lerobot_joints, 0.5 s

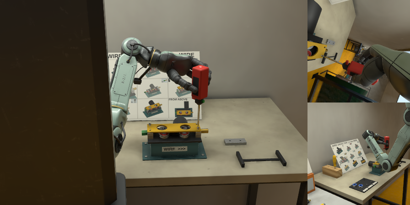R joints 22 22 109 -71 -97 -28, 428 -393 260, -74 -55 -39, 61 -80 -2, 36, tips 19 27 148, 27 82 150, 5 82 149, -16 81 145. Torso joints 669. Base. Camera -636 -134 699, 91 -9 -42, -10 -99 -1
{"j1.pos": 21.6, "j2.pos": 22.2, "j3.pos": 109.4, "j4.pos": -70.8, "j5.pos": -96.6, "j6.pos": -28.3, "grip.pos": 31, "thumb_x.pos": 18.9, "thumb_y.pos": 26.9, "thumb_z.pos": 148.4, "index_x.pos": 27.0, "index_y.pos": 81.7, "index_z.pos": 149.6, "middle_x.pos": 4.9, "middle_y.pos": 81.6, "middle_z.pos": 149.3, "ring_x.pos": -16.5, "ring_y.pos": 81.1, "ring_z.pos": 145.3, "t1.pos": 669.0, "forward.pos": 0.0, "left.pos": 0.0, "turn_left.pos": 0.0}

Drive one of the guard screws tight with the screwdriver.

{"j1.pos": 21.6, "j2.pos": 21.6, "j3.pos": 108.9, "j4.pos": -70.7, "j5.pos": -96.3, "j6.pos": -27.2, "grip.pos": 18, "thumb_x.pos": 17.1, "thumb_y.pos": 61.8, "thumb_z.pos": 137.5, "index_x.pos": 26.4, "index_y.pos": 62.5, "index_z.pos": 144.0, "middle_x.pos": 6.0, "middle_y.pos": 72.7, "middle_z.pos": 146.4, "ring_x.pos": -16.0, "ring_y.pos": 75.1, "ring_z.pos": 143.5, "t1.pos": 669.1, "forward.pos": 0.0, "left.pos": 0.0, "turn_left.pos": 0.0}
